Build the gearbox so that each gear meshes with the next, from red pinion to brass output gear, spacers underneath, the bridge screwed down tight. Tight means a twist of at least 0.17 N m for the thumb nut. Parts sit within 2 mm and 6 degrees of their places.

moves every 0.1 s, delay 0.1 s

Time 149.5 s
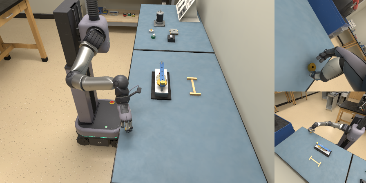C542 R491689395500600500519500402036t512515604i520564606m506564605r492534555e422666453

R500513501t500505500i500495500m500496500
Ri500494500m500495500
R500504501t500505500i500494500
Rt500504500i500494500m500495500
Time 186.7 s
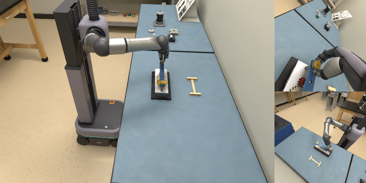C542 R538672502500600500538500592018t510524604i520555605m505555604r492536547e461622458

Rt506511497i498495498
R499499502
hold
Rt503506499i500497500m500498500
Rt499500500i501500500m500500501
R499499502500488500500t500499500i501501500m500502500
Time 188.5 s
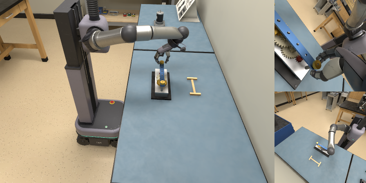C542 R538672503501600500401501490030t512518604i520561605m505561605r492534555e491620486

R499498500499428501500e483457525
R498498500499428501500
R498498499500428501500
R499499500500429501500
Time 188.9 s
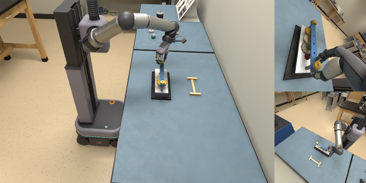C542 R538672503500600500442500419030t512518604i520561605m505561605r492534555e487606494

R499499501500429500500
R499499502500428500500
R499499502500428500500
R499499502500428500500
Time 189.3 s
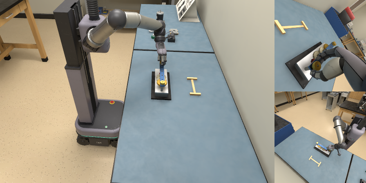C542 R538672502500600500521500402030t512518604i520561605m505561605r492534555e477601485

R499499502500429500500e458523446
R499499502499441500500t500508500i499492500m500492500
R500499502499463499500t500504500i499496500m500497500
Rt501512498i499495499m500494498r500500499
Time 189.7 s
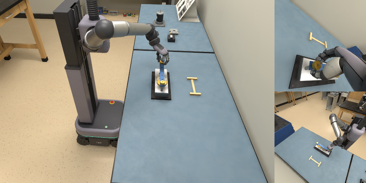C542 R538672503499600500583501444023t512521604i520557605m505557605r492534555e464606469

Rt500498500i500495500m500495500r500500501
Rt500498500i500496500m500500501
Rt501508498i500498499m500497499r500500499
Rt502522493i499494497m500493496r500500497
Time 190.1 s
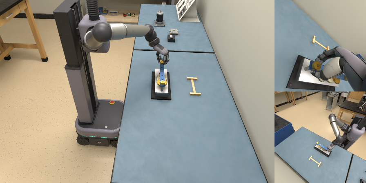C542 R538672503500600500587500452021t512520604i520554605m505555606r492534556e461609466

Rt503527490i499491497m500489495
Rt502520493i499493498m500492496r500500498
Rt502520493i499492497m499490496r500500498
R500499501500504500500t502523492i498490497m499489495r500500498
R500499501500511500500t502524491m499488495r500500498
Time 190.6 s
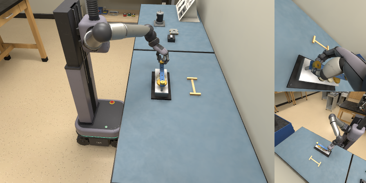C542 R538672503500600500587500451017t513524604i520554605m505555605r492534552e461609466

R500499501500518500500r500500498
R501499501500522500500t502524490i499489496r500500498
R501499500500523500500t503525490r500500498
R500499500500523500500t505527489i498489496m500487494r500501498
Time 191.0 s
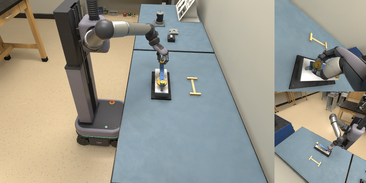C542 R538672503500600500578500438017t511525604i520553605m505555605r492534550e464606470

R500499500500523500500t507528488i498489496m500486494
R500499500500523500500
R500499500499523500500t509528488r500501499
R500499500499523500500
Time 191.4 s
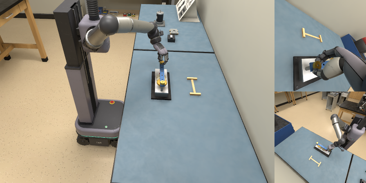C542 R538672503500600500559500419016t509525604i520552604m506555605r492535548e469603475

R500499500499523500500
R499499500500523500500
R499499500500519500500t511528487
R499499500500512500500
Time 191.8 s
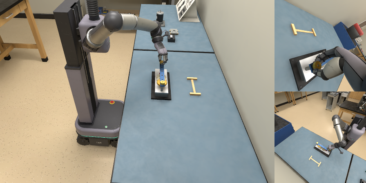C542 R538672503500600500536500407016t508525603i521552604m506555605r492536547e473602481

Rt513528487m499485493
hold
hold
Rt511522492i498492497m498488495
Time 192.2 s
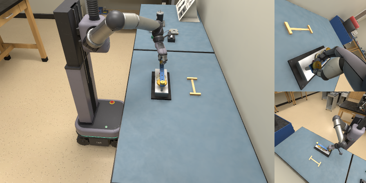C542 R538672503500600500526500404016t508525603i521552604m507555605r492536547e475602483

Rt504508498i499497499m499496498
Rt500499500i500501500m500501500
Rt500498500i500502500m501502500
Rt501497500i500504500m500503500
Rt501497500i500504500m500504500
Rt503495500i499507500m499504500r500499504
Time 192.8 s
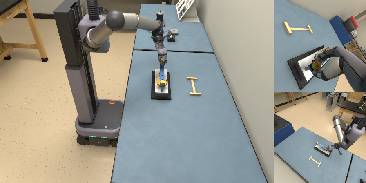C542 R538672503500600500526500403022t507522604i521554604m507557605r492536547e475602483

Rt504496501i499505501r500498505
Rr500498505
Rr500499504
Rt501500500r500500503
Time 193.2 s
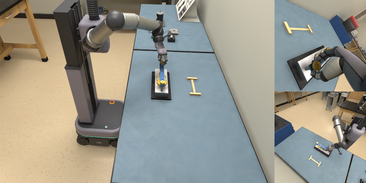C542 R538672503500600500526500403031t511517604i520561605m506561605r492534552e475602483

R499499501t501501500
R499499501500488500500r500500501
R499499501500467500500r500500501
R499499501500448500500
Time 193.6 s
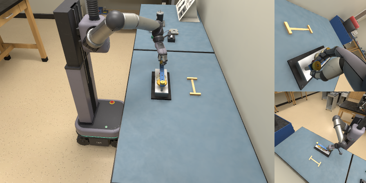C542 R538672503500600500529500404031t512517604i520561605m506561605r492534555e474602482

R498500501500437500500
R499499501500444500500t500508500i500492500m499492500
R499499502500464499500t501503500i500498500m499499500
Rt501513497i499494498m499494498r500500499
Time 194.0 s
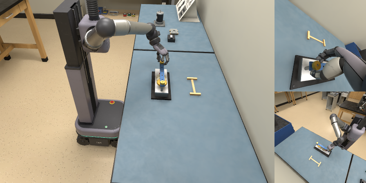C542 R538672502499600500579501439027t512519604i520559605m506560605r492534555e464606469

Rt500499500i500495500m500495500r499500500
Rt500498500i500497500m500496500r500500501
Rt501505499i499500500m501500500r500501500
R500500501t502519494i499496498m500495497r500500498
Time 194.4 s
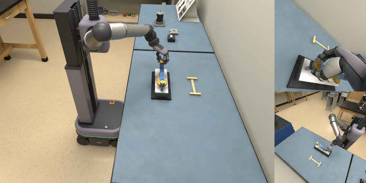C542 R538671503500600500587500452021t512521604i520554605m505555605r491534555e461608466

Rt503528489i498489496m500489495
Rt503527489i498487496m499488495r500500498
Rt503527489i498486495m499487494r500500498
R501499501500505500500r500500498
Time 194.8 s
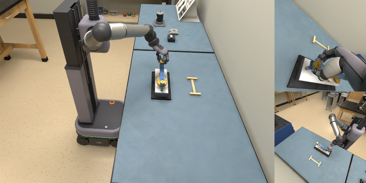C542 R538672503500600500587500451017t512525604i519554605m505554604r491534553e461609466

R501499501500512500500t504528488r500500498
R500499501500520500500m500488495r500500498
R500499500499524500500
R500499500499525500500i498488496r500501498
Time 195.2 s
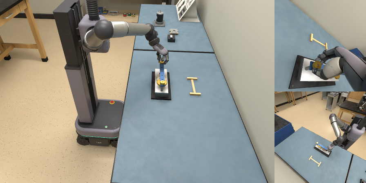C542 R538672503500600500579500439016t510525604i520553604m504554604r491534551e463607468

R500499500500525500500
R500499500500525500500
R499499499500526500500t510528488m500486494r500501498
R499499499500526500500
